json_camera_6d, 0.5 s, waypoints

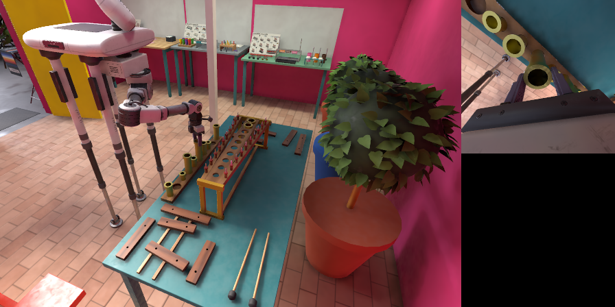R -194 -69 1452, 0 82 57, 56 48 -68, 50. Base. Camera 933, 1 -82 -58
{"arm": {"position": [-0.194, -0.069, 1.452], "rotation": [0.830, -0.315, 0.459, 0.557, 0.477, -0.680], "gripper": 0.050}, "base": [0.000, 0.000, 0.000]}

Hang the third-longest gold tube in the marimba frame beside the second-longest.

{"arm": {"position": [-0.150, -0.192, 1.369], "rotation": [0.830, -0.316, 0.459, 0.557, 0.477, -0.680], "gripper": 0.037}, "base": [0.000, 0.000, 0.000]}
